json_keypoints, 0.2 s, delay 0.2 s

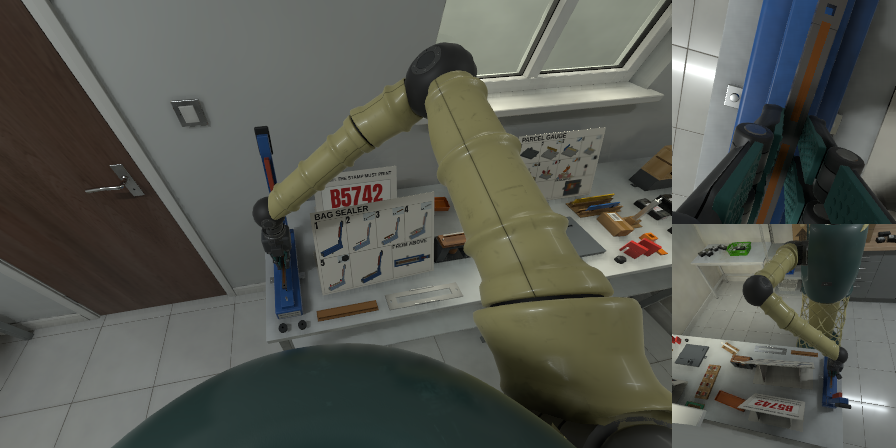R 624 103 113, 0 0 -100, 4 -100 0, 13. Base. Head -8 49. Camera 128 -10 848, 65 -9 -76, -13 -99 0
{"arm": {"points": [623.9, 103.0, 232.8, 623.4, 119.4, 112.8, 624.5, 86.2, 112.8]}, "base": [0.0, 0.0, 0.000], "head": [-0.132, 0.856]}

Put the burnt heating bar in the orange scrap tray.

{"arm": {"points": [652.2, 90.3, 273.2, 654.3, 103.9, 153.2, 650.4, 76.6, 153.3]}, "base": [-0.1, 0.0, 0.000], "head": [-0.134, 0.854]}
